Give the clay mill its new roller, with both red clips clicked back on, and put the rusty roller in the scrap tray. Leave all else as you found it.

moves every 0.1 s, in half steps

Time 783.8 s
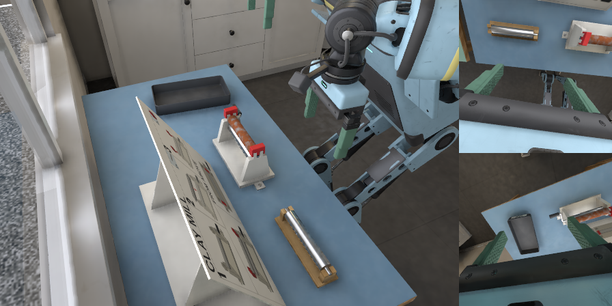C544 R520594473501600500528500404110e512575541 L545607374501600500472500596110e617555349

R500500500500500500460 L500500500500500500460
R497508494499508499460e501496501 L496504504500508500460
R492518483499520496460e504488501 L486512511501520501460
R487526473499528496470e508478503 L479520518501528504467
R485532467497534494500e510474501 L476522518501534504500
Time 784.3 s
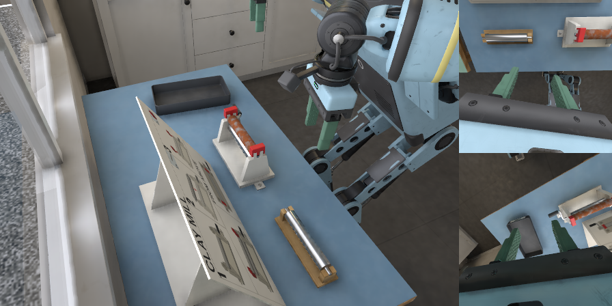C544 R518599469503600499512499401056e513572542 L542610377499600501487499599056e615555349

R485534467497536494500e510476499 L476522521501536504500
R483532466496538496500e504490493 L474522523501538504500
R483532466494538494500e497506486 L474524523501538504500
R483534466496536493500e494512483 L473524521501536504500
R483536466497536494500 L474522523503536503500
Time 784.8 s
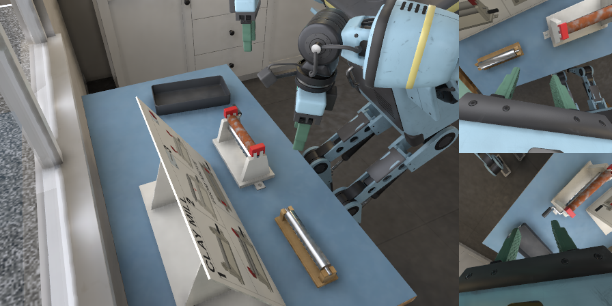C544 R514608460508600494478496403056e514571539 L535616383496600503522498597056e608557349

R483534466496536496500 L474522523504538504500
R483534466496536496500 L476524521503538506500
R485534465497536494500 L476524521501536504500
R485534465497538494500 L476522521501536504500
R483534466496538493500 L474522523501536504500
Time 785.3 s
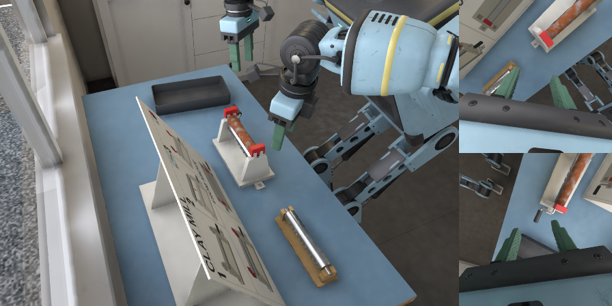C544 R510617450510599488445496416056e512575533 L528622388494600507555497584056e600559350

R483534466494536494500 L476524524501536504500
R483534466496536496500 L476522524501538504500
R483534466497536494500 L476522521501538504500
R482532465497538494500 L476524521503536506500
R483534466497538494500 L474524523503536506500
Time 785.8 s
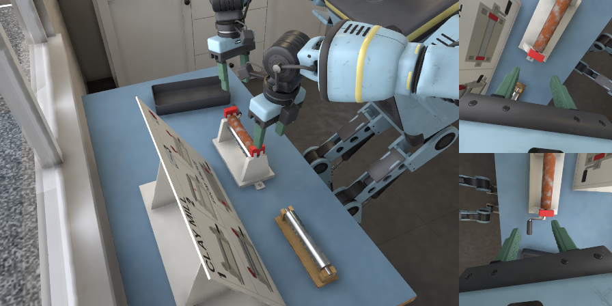C544 R505627441511598482420498441056e511579527 L522629395494599511580498560056e593563352

R483534466496536496500 L476522521501536504500
R485530470496532496500 L477520520501534504500
R487526476496526496500 L483516517501528504500
R492516483497518497500 L490512510501516501500
L496504504500506500500
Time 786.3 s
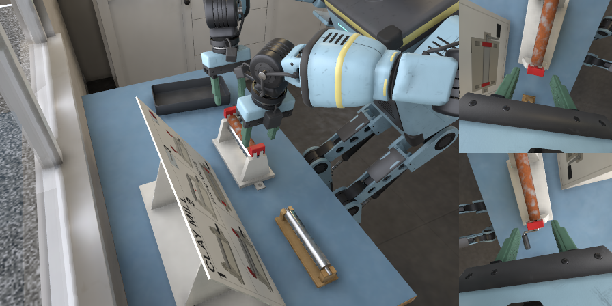C544 R502633434510597477408500461056e511583523 L517633399494599514592500539056e586566353

hold
hold
R500502500 L500502500
R501522499 L500520503
R503542497500498500500 L500538503
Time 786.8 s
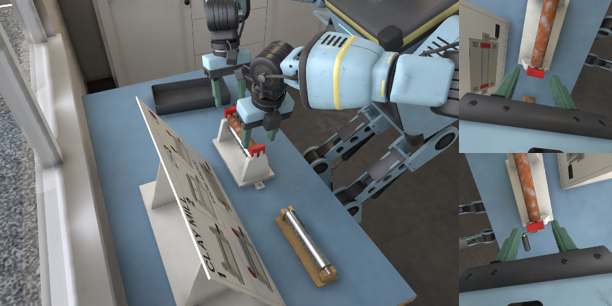C544 R502636434510597477408500461056e511584523 L517636399494599514592500539056e586566353

R503550497 L500544503
R501542499 L500538503
R501524501 L501522501
R500506500
hold
hold
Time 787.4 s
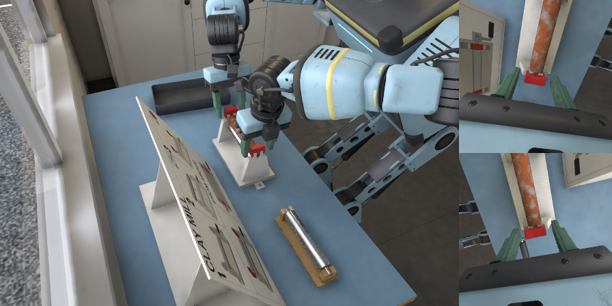C544 R503643434510597477408500461056e510589523 L517642399494599514592500539056e584569353

R500500500500500500460 L499500499500500500460
R500500500500500500460 L500500500500500500460
R500500500500500500460 L500500500500500500460
R500500500500500500465 L500500500500500500460
hold
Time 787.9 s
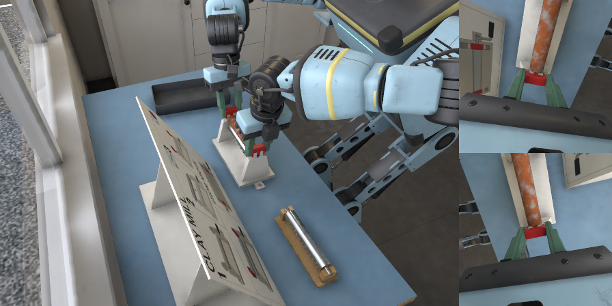C544 R503643434510597477408500461034e510589523 L517642399494599514592500539034e584569353

hold
R500498500 L500498500
R500486500 L500486500
R500472500 L500472500
R501458501 L500460500
R501466501 L500466500
R500480500 L500480500
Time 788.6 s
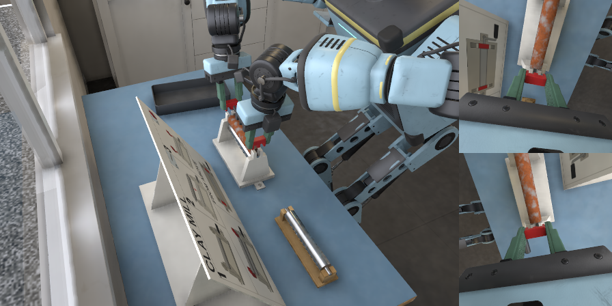C544 R503636434510597477408500461034e511586523 L517635399494599514592500539034e585566354

hold
hold
hold
R514500531 L523500483e523512480
R530500564 L547502468e548512466
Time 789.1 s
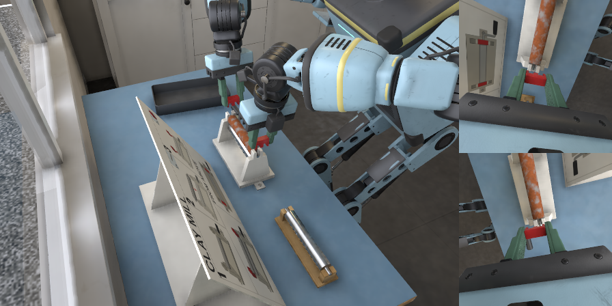C544 R505636438509597477408500461034e510585525 L520635397494599514592500539034e587567352

R539500585 L564504456e567514459
R544502595 L568512455
R542516596 L561536456
R538534586e507506586 L548558466
R528564565 L528576480
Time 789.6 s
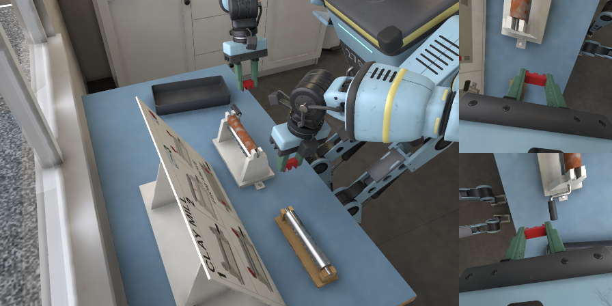C544 R515641462509597477408499461034e510585550 L535644387494599514592500539034e603573342

R517588540 L513584493
R507602518 L503586497500502500500
R501600504 L501580499500502500500
R501580501 L501562499
R501556501 L500542500
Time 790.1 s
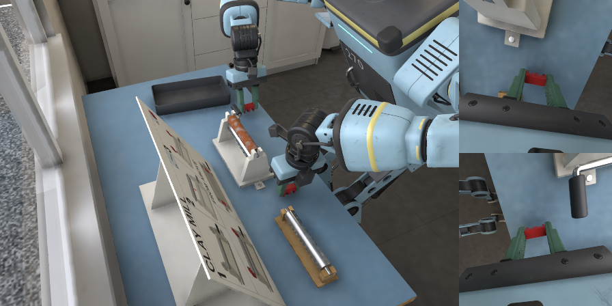C544 R517664465510597477408500461034e509597554 L536664386495599514592500538034e600580341

R500528500 L499520501
L500506500
hold
hold
R500504500500500500522 L500502500500500500522
hold
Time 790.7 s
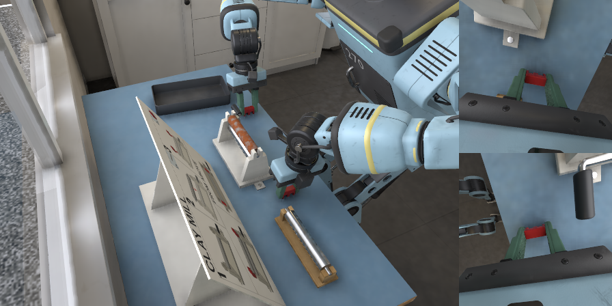C544 R517666465510597477408500461036e509599554 L536665386494599514592500538036e599581341

hold
hold
R500480500e501480501 L500486500
R500450500 L500462500e513490499
R500422497 L501438496e524488496
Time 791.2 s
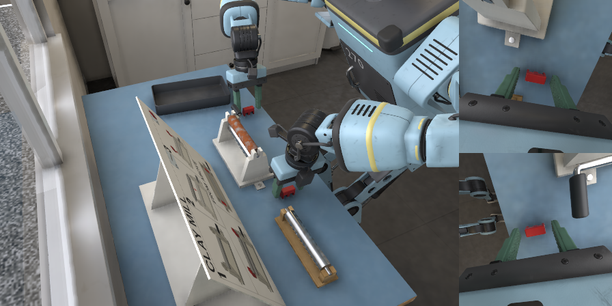C544 R517662465509597477408500461056e509596554 L536662386494599514592500538056e600580341

R500408497 L503426489e530484496
R496406482 L503430472e534486494
R493416459 L509452446e542502489
R489438432 L511474426
R485466414 L513488417499498499500
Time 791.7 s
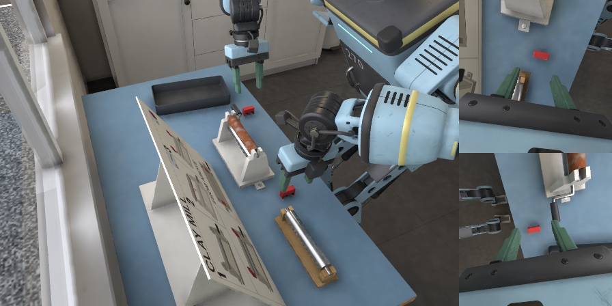C544 R515640457510597477408500460056e510585547 L538647376494599514592500538056e611579338

R483486404 L514496415
R482496402 L514496415
R480500401 L514496415
R482500400e516502400 L514496418
R483500409e521500408 L513496428e523516494
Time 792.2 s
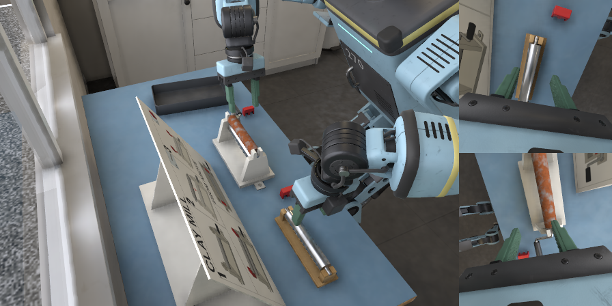C544 R511638430511597478408501460056e511586520 L541646353494599514592500539056e621584336

R486502426 L510498442e516516496
R490502453 L506500463
R494500480 L501498484
hold
hold
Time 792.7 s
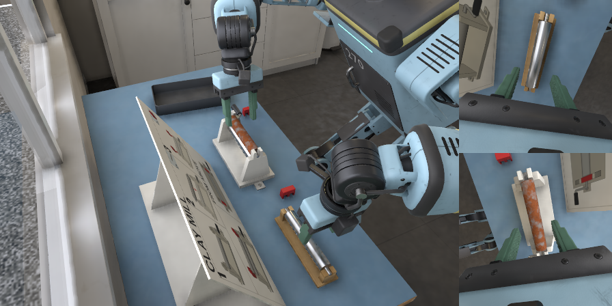C544 R509638419510597477408500460056e515586509 L543645344494599514592500539056e623586335

hold
R500514500 L497522506
R499528501 L496546510
R497538500 L494558508
R497536500 L496556504
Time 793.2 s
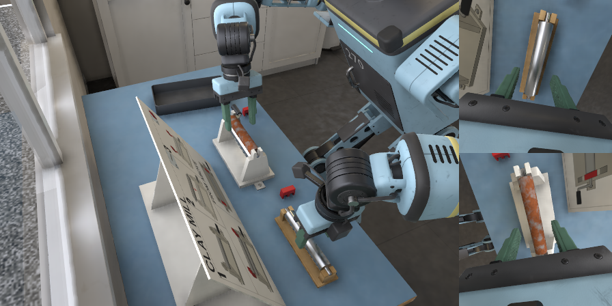C544 R509643420510597477408500461056e514589509 L542653346494599514592500539056e621587335

R500530500 L500548503
R501522501 L501538501
R500512500 L500522500
hold
hold
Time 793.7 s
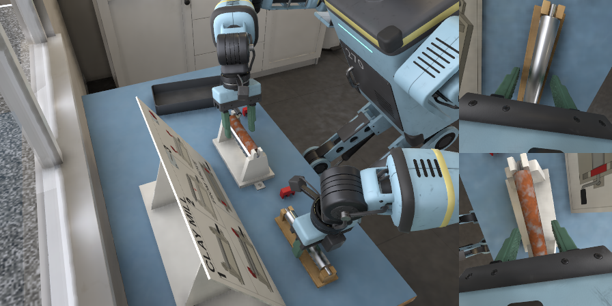C544 R509648420510597477408500461056e513591509 L542662346494599514592500539056e620589335

hold
R500500500500500500460 L500500500500500500460
R500500500500500500460 L500500500500500500460
R500500500500500500460 L500500500500500500460
L500500500500500500462
hold
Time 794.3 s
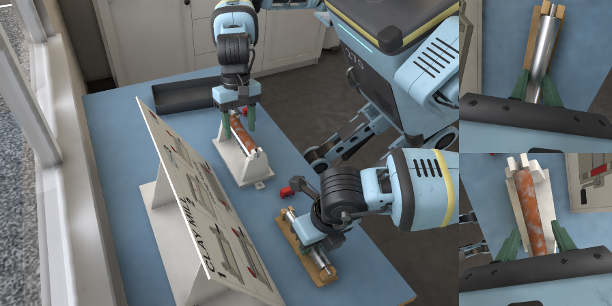C544 R509648420510597477408500461056e513591509 L542662346494599514592500539025e620589335

hold
R500500500500500500460
R500500500500500500469
hold
hold
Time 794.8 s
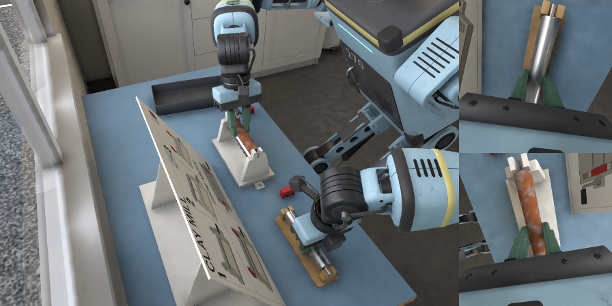C544 R509648420510597477408500461025e513591509 L542662346494599514592500539025e620589335

R500488500 L500482500
R500466500 L500454500
R500446500 L499432501
R500442500 L499426501
R501458499 L500444500
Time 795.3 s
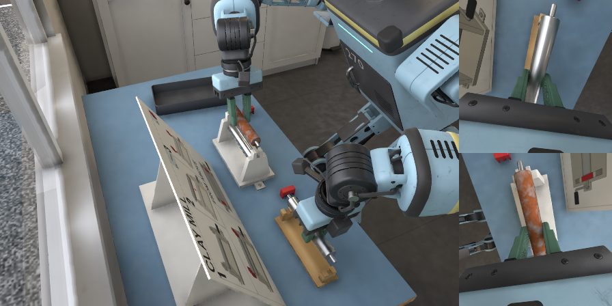C544 R509638420510597477408500460025e514587509 L542648346494599513592500539025e621586335

R500478500 L500474500
R500492500500500500500
hold
hold
R486500523500488500500 L490488521501498501500
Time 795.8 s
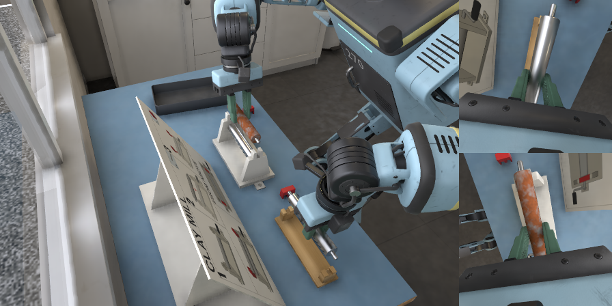C544 R508636420510597478409500459025e515586509 L542646346494599514592500539025e622585335

R469502548500474500500 L480476545504498501500
R456502566499466499500 L470466564504500501500
R455502571499464499500 L467464572504500501500e465478510
R455502573501462499500 L464470575504500501500
R455502573503462500500 L466478576504500501500
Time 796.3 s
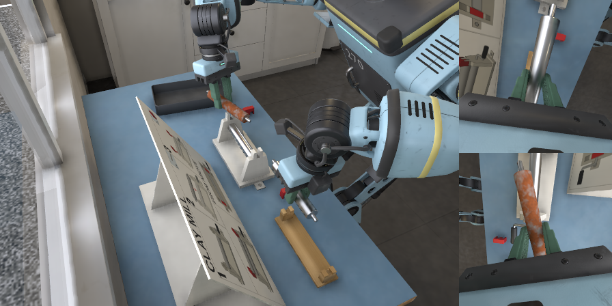C544 R497637438517597482427500432025e510589521 L533639364493598517592500539025e613579338

R453500572500462500500 L463486579503502503500
R452502573500462500500e493500535 L464494581503502503500
R452502573500460500500 L464498581
R452500573500460500500 L463498579504500501500
R453502572501462499500 L464500578
